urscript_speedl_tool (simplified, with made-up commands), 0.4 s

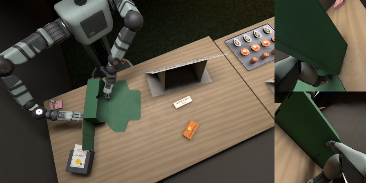R -419 882 182, 37 93 -2, 93 -37 -6, 81, tips 13 -31 89, 18 110 90, 3 110 91, -11 111 87. L -249 936 358, 0 100 0, 41 0 91, 32, tips 14 -16 105, 17 -61 105, 4 -61 105, -10 -62 102. Base. Camera 1732, -6 93 36, 100 6 0

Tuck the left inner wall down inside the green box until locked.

right: speedl(in_tool([0.028, -0.039, -0.015, 0.00, -0.02, 0.05]), a=5)
right: rq_move(0)
right: set_thumb([0.000, 0.000, 0.000])
right: set_index([0.000, 0.000, 0.000])
right: set_middle([0.000, 0.000, 0.000])
right: set_ring([0.000, 0.000, 0.000])
left: speedl(in_tool([0.037, 0.007, 0.001, 0.00, 0.00, 0.07]), a=5)
left: rq_move(150)
left: set_thumb([-0.002, -0.002, 0.001])
left: set_index([0.000, 0.000, 0.000])
left: set_middle([0.000, 0.000, 0.000])
left: set_ring([0.000, 0.000, 0.000])
set_base([0.031, -0.010, 0.069])
